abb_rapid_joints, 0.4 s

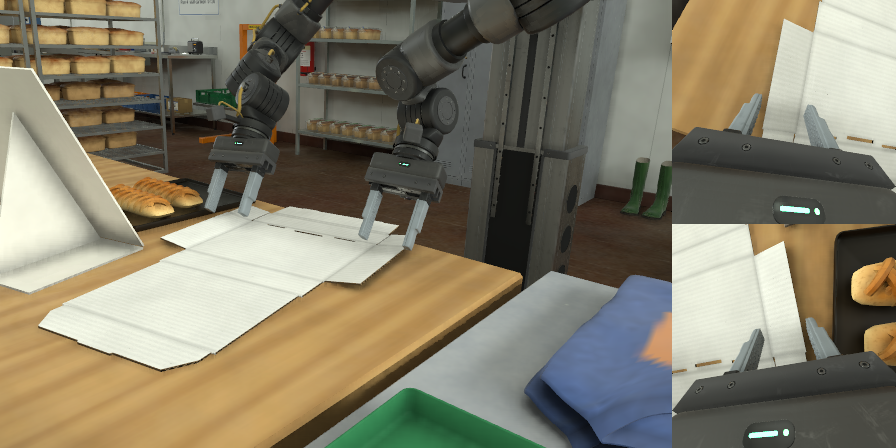R joints 16 41 -45 99 -26 -46 -111, 512 -266 32, 55 16 -82, 21 -98 -5, 60. L joints 62 -7 -120 85 -74 -60 24, 451 21 32, 57 8 -82, 21 -98 5, 60. Torso joints 886. Base. Camera 1137 483 305, -74 -60 -30, -64 77 3
T_ROB_R: MoveAbsJ [16.1,40.6,-45.0,98.8,-25.8,-45.6,-110.6], vmax, fine, tool0;
T_ROB_R: g_MoveTo 59.6;
T_ROB_L: MoveAbsJ [62.2,-6.5,-119.6,85.2,-73.6,-59.6,23.8], vmax, fine, tool0;
T_ROB_L: g_MoveTo 59.7;
Set_torso [886.0];
Set_base [0.0,0.0,0.0];

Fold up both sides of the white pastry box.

T_ROB_R: MoveAbsJ [15.8,38.8,-46.7,97.9,-22.6,-46.5,-112.7], vmax, fine, tool0;
T_ROB_L: MoveAbsJ [61.3,-8.4,-120.1,81.1,-70.1,-58.7,20.2], vmax, fine, tool0;
